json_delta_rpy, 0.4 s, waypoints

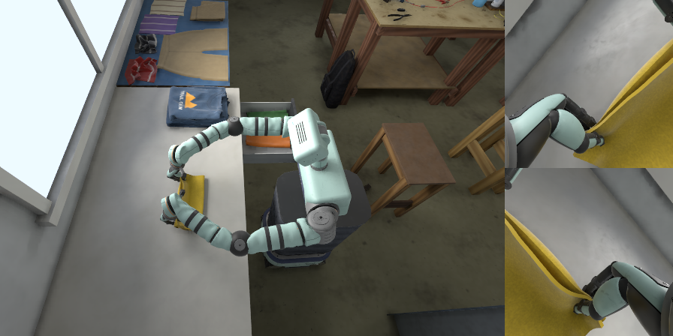R 688 -96 842, -36 1 -93, 93 -2 -36, 4, tips 12 21 105, 18 38 104, 3 39 105. L 692 112 844, -35 1 -94, -93 2 35, 5, tips 13 -21 105, 18 -39 105, 3 -38 105. Base. Camera 451 524 1932, -9 -53 -85, -100 7 6

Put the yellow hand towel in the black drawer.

{"right": {"position": {"x": -1.5, "y": -0.6, "z": 12.3}, "rotation": {"roll": 0.0, "pitch": -0.7, "yaw": 0.0}, "grip": 0.00, "thumb": {"thumb_x": 5.7, "thumb_y": 42.7, "thumb_z": -21.2}, "index": {"index_x": -3.4, "index_y": -21.2, "index_z": -13.2}, "middle": {"middle_x": 2.4, "middle_y": -12.0, "middle_z": -7.6}}, "left": {"position": {"x": -2.6, "y": 1.2, "z": 10.9}, "rotation": {"roll": 0.0, "pitch": -0.7, "yaw": 0.0}, "grip": 0.00, "thumb": {"thumb_x": 5.0, "thumb_y": -41.6, "thumb_z": -20.1}, "index": {"index_x": -4.0, "index_y": 22.9, "index_z": -14.0}, "middle": {"middle_x": 2.3, "middle_y": 11.5, "middle_z": -7.4}}, "base": {"forward": -0.1, "left": 0.0, "turn_left": 0.0}}
